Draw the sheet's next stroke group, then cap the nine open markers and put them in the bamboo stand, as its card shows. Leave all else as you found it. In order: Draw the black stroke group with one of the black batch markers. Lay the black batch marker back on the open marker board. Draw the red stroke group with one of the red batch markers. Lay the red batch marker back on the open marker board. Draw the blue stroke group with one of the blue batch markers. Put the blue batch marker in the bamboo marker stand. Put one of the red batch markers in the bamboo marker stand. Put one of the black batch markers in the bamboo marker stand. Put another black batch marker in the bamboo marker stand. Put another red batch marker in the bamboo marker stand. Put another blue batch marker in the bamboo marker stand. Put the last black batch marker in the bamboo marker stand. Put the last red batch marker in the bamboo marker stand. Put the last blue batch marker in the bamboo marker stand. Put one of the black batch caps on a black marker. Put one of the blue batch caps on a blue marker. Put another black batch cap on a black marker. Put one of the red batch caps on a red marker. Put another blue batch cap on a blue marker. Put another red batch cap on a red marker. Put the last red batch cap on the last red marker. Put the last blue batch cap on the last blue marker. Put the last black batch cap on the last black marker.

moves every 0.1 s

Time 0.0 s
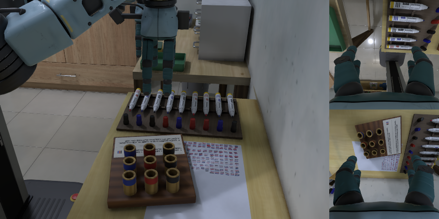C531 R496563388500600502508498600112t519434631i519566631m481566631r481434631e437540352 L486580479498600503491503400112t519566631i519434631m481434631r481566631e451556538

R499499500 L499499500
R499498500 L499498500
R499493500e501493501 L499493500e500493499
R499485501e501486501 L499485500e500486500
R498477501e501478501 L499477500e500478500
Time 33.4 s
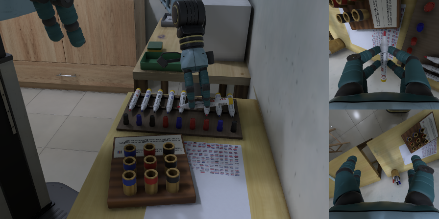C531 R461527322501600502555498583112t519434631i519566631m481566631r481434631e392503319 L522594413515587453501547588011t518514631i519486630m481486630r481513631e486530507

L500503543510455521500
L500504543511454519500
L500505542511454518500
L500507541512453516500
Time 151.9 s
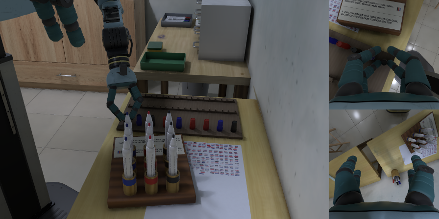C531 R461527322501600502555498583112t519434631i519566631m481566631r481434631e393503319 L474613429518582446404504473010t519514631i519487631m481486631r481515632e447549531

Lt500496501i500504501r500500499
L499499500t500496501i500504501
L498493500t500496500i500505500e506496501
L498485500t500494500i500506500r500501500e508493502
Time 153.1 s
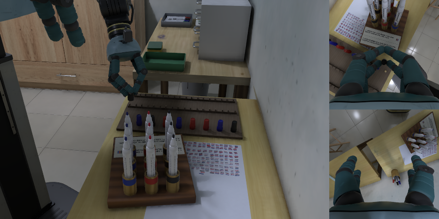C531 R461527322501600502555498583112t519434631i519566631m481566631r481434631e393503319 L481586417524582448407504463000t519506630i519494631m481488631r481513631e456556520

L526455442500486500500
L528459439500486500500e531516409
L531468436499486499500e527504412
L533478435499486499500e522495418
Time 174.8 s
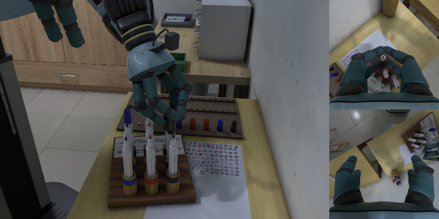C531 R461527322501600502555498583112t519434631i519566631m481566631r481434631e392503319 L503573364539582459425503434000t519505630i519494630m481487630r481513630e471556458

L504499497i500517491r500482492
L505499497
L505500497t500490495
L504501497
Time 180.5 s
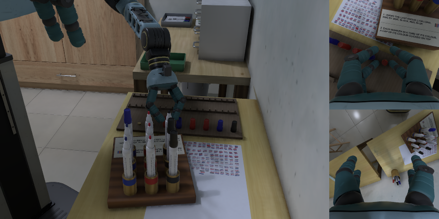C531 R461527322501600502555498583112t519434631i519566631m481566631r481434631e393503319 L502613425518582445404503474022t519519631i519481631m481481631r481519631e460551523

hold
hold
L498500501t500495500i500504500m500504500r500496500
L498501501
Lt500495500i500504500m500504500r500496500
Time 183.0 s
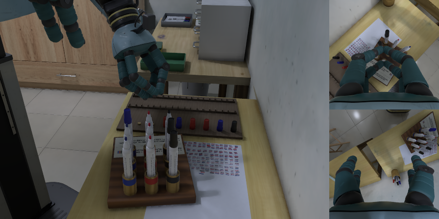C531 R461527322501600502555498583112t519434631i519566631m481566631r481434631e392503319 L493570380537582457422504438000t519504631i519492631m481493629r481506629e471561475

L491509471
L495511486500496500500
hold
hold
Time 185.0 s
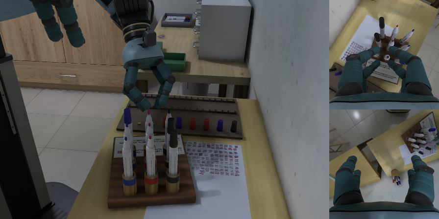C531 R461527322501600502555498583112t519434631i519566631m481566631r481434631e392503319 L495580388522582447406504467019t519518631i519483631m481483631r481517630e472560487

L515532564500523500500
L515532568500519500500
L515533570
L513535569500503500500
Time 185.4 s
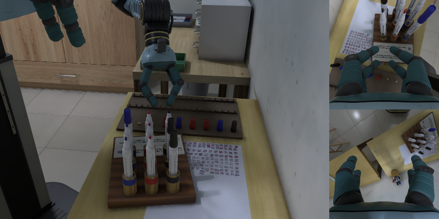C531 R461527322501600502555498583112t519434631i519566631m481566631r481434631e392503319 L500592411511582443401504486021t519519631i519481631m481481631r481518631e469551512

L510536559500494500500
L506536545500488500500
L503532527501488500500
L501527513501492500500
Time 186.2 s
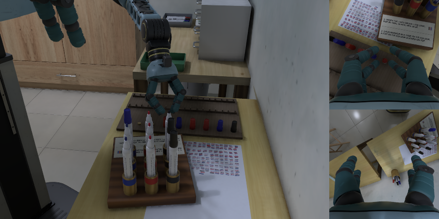C531 R461527322501600502555498583112t519434631i519566631m481566631r481434631e393503319 L502607426518582446404504474021t519519631i519481631m481481631r481518631e462546525

hold
hold
L500506498
L500512496
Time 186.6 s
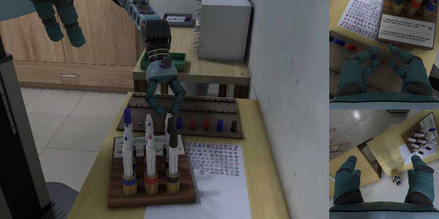C531 R461527322501600502555498583112t519434631i519566631m481566631r481434631e393503319 L502608426518582446404504474021t519519631i519481631m481481631r481518631e462546525

L500517496
L500517497
L499512499
hold
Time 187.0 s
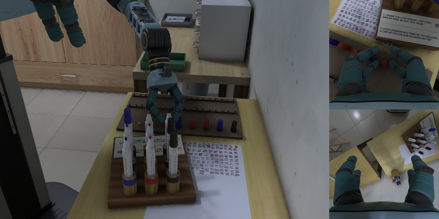C531 R461527322501600502555498583112t519434631i519566631m481566631r481434631e393503319 L503613425518582446404504474021t519519631i519481631m481481631r481518631e461550522

hold
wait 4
L499499499
hold
hold
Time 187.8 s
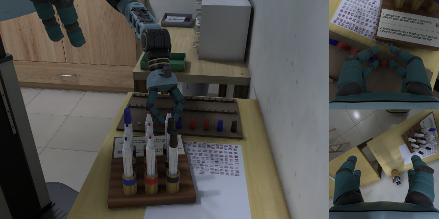C531 R461527322501600502555498583112t519434631i519566631m481566631r481434631e392503319 L502613424518582446404504474021t519519631i519481631m481481631r481518631e461550522

hold
Lt500496500i500504500m500505500r500496500
hold
L499500501t500496500i500504500m500505500
Lt500496500i500504500m500505500r500496500
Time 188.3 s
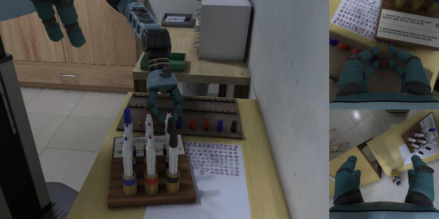C531 R461527322501600502555498583112t519434631i519566631m481566631r481434631e392503319 L502613424518582446404504474014t519515631i519485631m481485631r481515631e461550522

Lt500496500i500504500m500505500r500496500
Lt500496500i500504500m500500499r500501500
Lt500496500i500504500m500499499
L499498500t500496500i500504500
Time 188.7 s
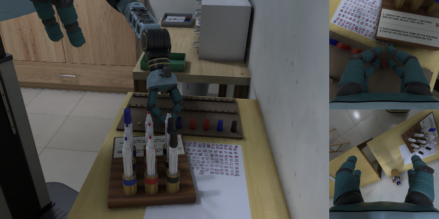C531 R461527322501600502555498583112t519434631i519566631m481566631r481434631e392503319 L502613424518582446404504474005t519510631i519489631m481486631r481516631e461550522

L499493500t500496500i500504500
L499486499t500496500i500504500
L499476499t500496500i500504500
L499467496t500498499i500503499m500503499r500496499
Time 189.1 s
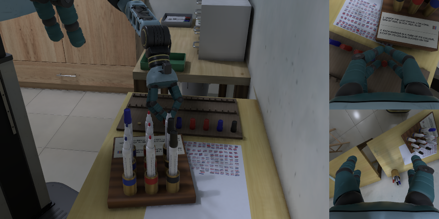C531 R461527322501600502555498583112t519434631i519566631m481566631r481434631e393503319 L502609424518582446404504474000t519506631i519492631m481485631r481516631e462549523

L497455489500497500500t500495497i500508496m500509497r500491497e511491499
L495444479500494500500t500498500i500503500m500504501r500496501
L490440466500490500500t500498500i500503499m500501500r500498500
L486440455500487500500t500495498i500508497m500506498r500493498
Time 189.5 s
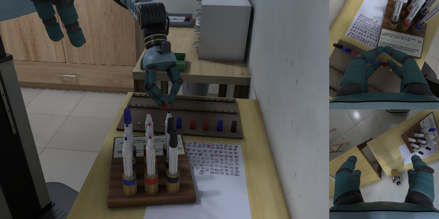C531 R461527322501600502555498583112t519434631i519566631m481566631r481434631e393503319 L501593418521582447405504468000t519506631i519493632m481487632r481515632e466548521

L484443447499485500500t500493496i500511494m500509495r500490495
L484446442499484500500m500509496
L484455437499483500500t500492497i500512495m500510496r500490496
L484465433500483500500
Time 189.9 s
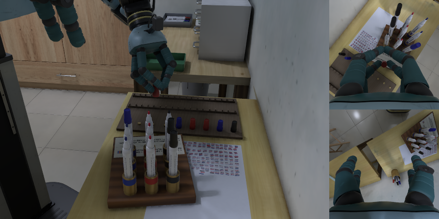C531 R461527322501600502555498583112t519434631i519566631m481566631r481434631e393503319 L497575400530582451413503452000t519505631i519494631m481487630r481513630e471558498

L485478435500484500500e507507414
L487489440500486499500e501500426
L491502455500489499500
L494510471499493499500
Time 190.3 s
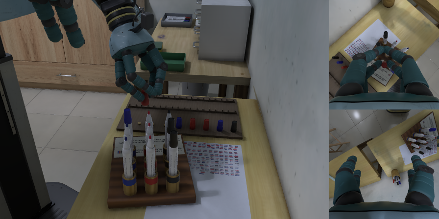C531 R461527322501600502555498583112t519434631i519566631m481566631r481434631e392503319 L493570379538582458422504437000t519505631i519493631m481488630r481513630e472559472

L497510486499496500500
hold
hold
hold
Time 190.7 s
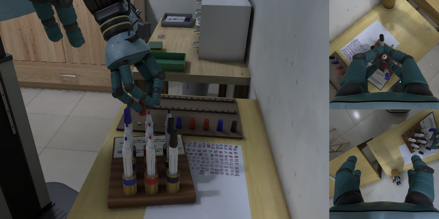C531 R461527322501600502555498583112t519434631i519566631m481566631r481434631e392503319 L492572375540582459425503434000t519505631i519493631m481488630r481513630e471560468

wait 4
L500500502
hold
hold
hold
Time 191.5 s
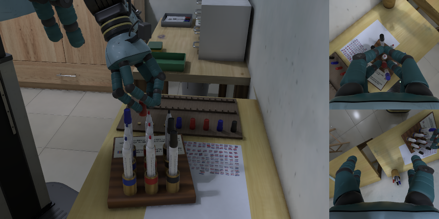C531 R461527322501600502555498583112t519434631i519566631m481566631r481434631e392503319 L492573375539582459425503434000t519505631i519493631m481488630r481513630e471560469

L500500501t500491496i500514493m500511496r500489496
L501500499t500488494i500519490m500517493r500483493
L503500497t500487493i500520489m500517492r500482492
L503500496m500517492
L504500496i500520489
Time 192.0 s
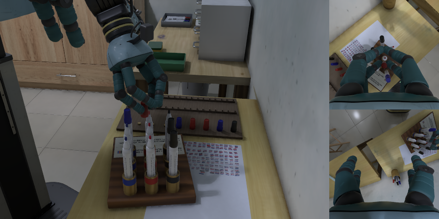C531 R461527322501600502555498583112t519434631i519566631m481566631r481434631e392503319 L493573374539582459425503434000t519504631i519494631m481489630r481512630e471560468

L503500495
L503500495
L503501495
L503501496
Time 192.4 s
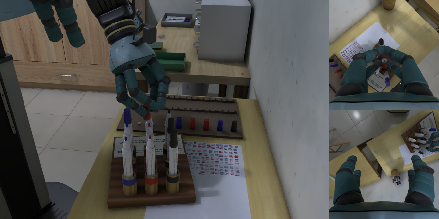C531 R461527322501600502555498583112t519434631i519566631m481566631r481434631e392503319 L494573372539582459425503434000t519504631i519494631m481489630r481512630e471559466

L504502496
L503503497
L502505497
L501507499
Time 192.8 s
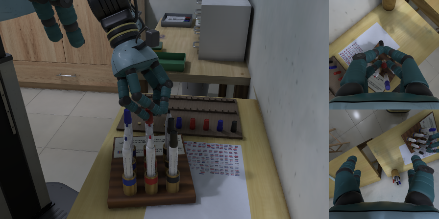C531 R461527322501600502555498583112t519434631i519566631m481566631r481434631e392503319 L496575371539582459425503434000t519504631i519494631m481489630r481512630e471559465

L500508500
L499507501
L499506501
L500506501m500517492
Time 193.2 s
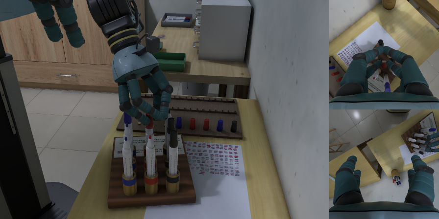C531 R461527322501600502555498583112t519434631i519566631m481566631r481434631e392503319 L496577370540582459425503434000t519504631i519494631m481489630r481512630e470560465

L500507501
L500507501
L500507501
L500507502
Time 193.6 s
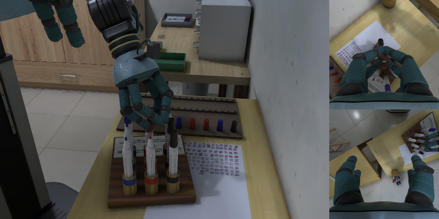C531 R461527322501600502555498583112t519434631i519566631m481566631r481434631e392503319 L496580370539582459425503434000t519504631i519494631m481489630r481512630e470560466

L500507502
L500507501
L499506501
L499506501
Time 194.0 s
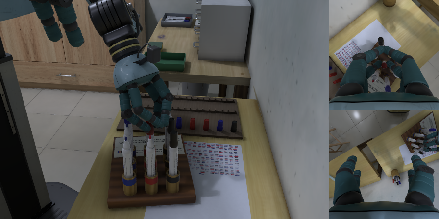C531 R461527322501600502555498583112t519434631i519566631m481566631r481434631e392503319 L496581370540582459425503434000t519504631i519494631m481489630r481512630e469561467

hold
hold
L500502500
L500499500t500492495i500515491m500513494r500487494e504497499
Lt500504499i500501497m500503499r500497499
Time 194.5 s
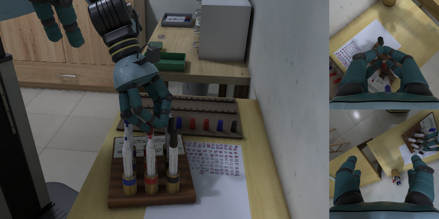C531 R461527322501600502555498583112t519434631i519566631m481566631r481434631e393503319 L496581370539582459425503434000t519504631i519494631m481489630r481512630e469561466

L500497501t500513501i500490500m500494501r500505501
L500489502t500513501i500487501m500492501r500507501
L501480505500501499500t500510501m500492501r500507501
L505477517500503499500m500495500
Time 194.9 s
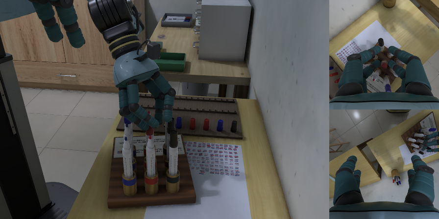C531 R461527322501600502555498583112t519434631i519566631m481566631r481434631e392503319 L496578371539582459424503435017t519517631i519484631m481482631r481518631e470560466

L510481532500506500500m500498500r500502500
L515491550500509500500
L518501562500512500500m500501500e507496567
L519511568500514500500e503491577
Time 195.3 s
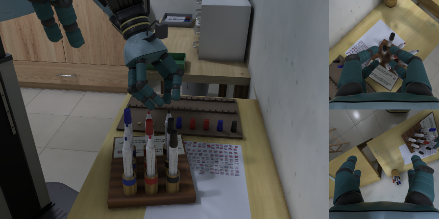C531 R461527322501600502555498583112t519434631i519566631m481566631r481434631e392503319 L500574384536582455419504442022t519519631i519481632m481480631r481520631e473559480

L519519568500515500500
L519528565500515500500
L519536561501516500500
L517542556501515500500
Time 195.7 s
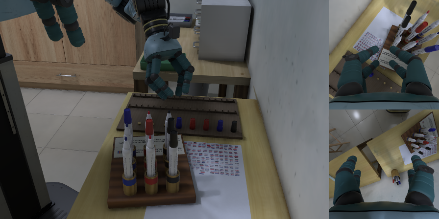C531 R461527322501600502555498583112t519434631i519566631m481566631r481434631e392503319 L507583406527582449410504457022t519519631i519481632m481481631r481520631e471554506

L514545551500514500500
L511545543500512500500
L508543534500509500500
L505536523500506500500
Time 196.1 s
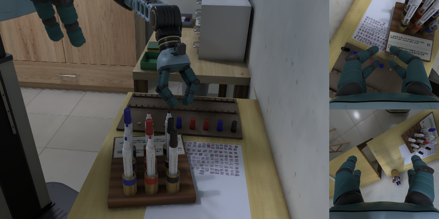C531 R461527322501600502555498583112t519434631i519566631m481566631r481434631e392503319 L511598421519582446404503471022t519519631i519481632m481481631r481520631e467547520

L503528514
L501517506
hold
hold
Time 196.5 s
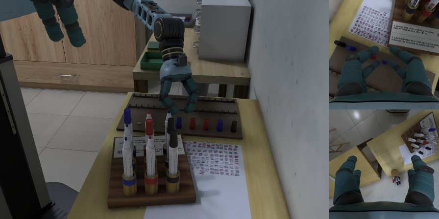C531 R461527322501600502555498583112t519434631i519566631m481566631r481434631e392503319 L512606424518582445404503474022t519519631i519481632m481481631r481520631e465548521

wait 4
L498499500
hold
hold
L499499500
hold
hold
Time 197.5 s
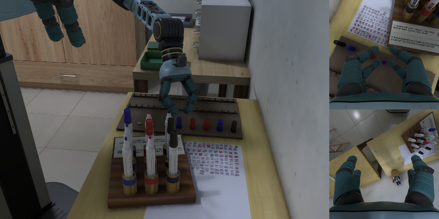C531 R461527322501600502555498583112t519434631i519566631m481566631r481434631e392503319 L512606424518582445404503473022t519519631i519481632m481481631r481520631e465548521

L500507500
L500515500
L499520500
L497519500
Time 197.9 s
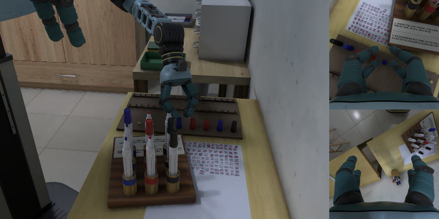C531 R461527322501600502555498583112t519434631i519566631m481566631r481434631e392503319 L512609424518582445404503474022t519519631i519481632m481481631r481520631e465549520

L497513501
L498506501
hold
hold
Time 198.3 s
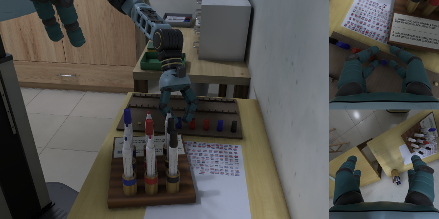C531 R461527322501600502555498583112t519434631i519566631m481566631r481434631e392503319 L511613424518582445404503474022t519519631i519481632m481481631r481520631e464551519

hold
L500500499t500494500i500506500m500505500r500495500
L500500498
Lt500494500i500506500r500495500
Lt500494500i500506500m500505500r500495500
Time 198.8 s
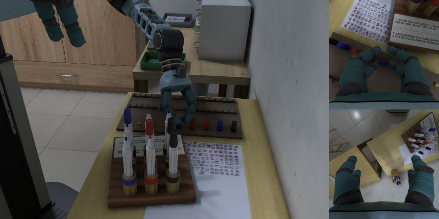C531 R461527322501600502555498583112t519434631i519566631m481566631r481434631e392503319 L512613423518582445404503473010t519513631i519487632m481485631r481515631e464551518

Lt500494500i500506500m500505500r500495500
Lt500494500i500506500m500499500r500501500
Lt500494500i500506500m500499500r500501500
Lt500498499i500504498m500505498r500495498
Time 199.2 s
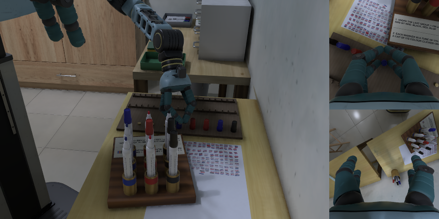C531 R461527322501600502555498583112t519434631i519566631m481566631r481434631e392503319 L512613423518582445404503473000t519506632i519492632m481485632r481516632e464551518

L499494501t500496497i500507496m500511496r500489496
L498487501t500495496i500510494m500513495r500487495
L499478501
L498471499
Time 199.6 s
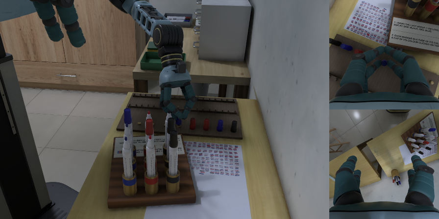C531 R461527322501600502555498583112t519434631i519566631m481566631r481434631e392503319 L511609424518582445404503473000t519506630i519494630m481487631r481514631e465550520

L496460492i500508496
L491451483501499500500
L483447471501498500500
L476446462500497500500e514508475
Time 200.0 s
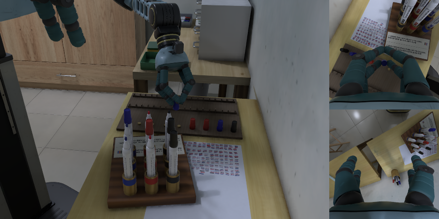C531 R461527322501600502555498583112t519434631i519566631m481566631r481434631e393503319 L508593417519582446404504472000t519506630i519494630m481487631r481514631e467548519

L471448457500497500500e515513467
L470449456500496500500e516514459
L468453452500496500500
L466458447500496500500
